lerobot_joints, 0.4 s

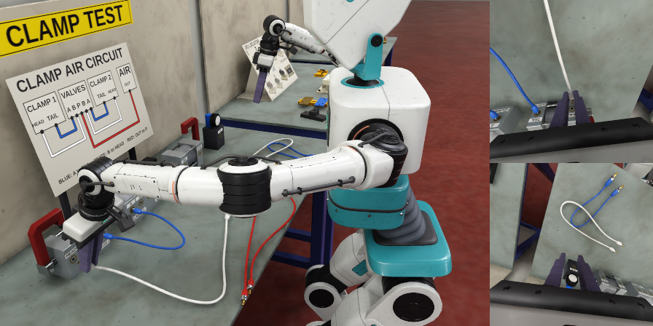R joints 137 86 -109 114 -82 102 -152, 388 -430 193, 24 0 -97, 0 100 0, 30. L joints 101 43 -109 61 102 -63 2, 668 351 60, 34 -9 -93, 25 97 0, 13. Torso joints 269. Base. Camera 177 1015 677, 16 -87 -46, -99 -16 -4
{"right_j1.pos": 136.6, "right_j2.pos": 86.4, "right_j3.pos": -108.8, "right_j4.pos": 113.7, "right_j5.pos": -82.5, "right_j6.pos": 101.9, "right_j7.pos": -152.3, "right_grip.pos": 24, "left_j1.pos": 100.7, "left_j2.pos": 42.8, "left_j3.pos": -109.3, "left_j4.pos": 61.0, "left_j5.pos": 102.1, "left_j6.pos": -62.6, "left_j7.pos": 1.7, "left_grip.pos": 10, "t1.pos": 269.1, "forward.pos": 0.0, "left.pos": 0.0, "turn_left.pos": 0.0}

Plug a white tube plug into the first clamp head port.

{"right_j1.pos": 136.6, "right_j2.pos": 86.4, "right_j3.pos": -108.9, "right_j4.pos": 113.7, "right_j5.pos": -82.5, "right_j6.pos": 101.9, "right_j7.pos": -152.3, "right_grip.pos": 24, "left_j1.pos": 99.3, "left_j2.pos": 38.4, "left_j3.pos": -108.4, "left_j4.pos": 54.9, "left_j5.pos": 102.5, "left_j6.pos": -63.5, "left_j7.pos": 0.8, "left_grip.pos": 0, "t1.pos": 269.1, "forward.pos": 0.0, "left.pos": 0.0, "turn_left.pos": 0.0}
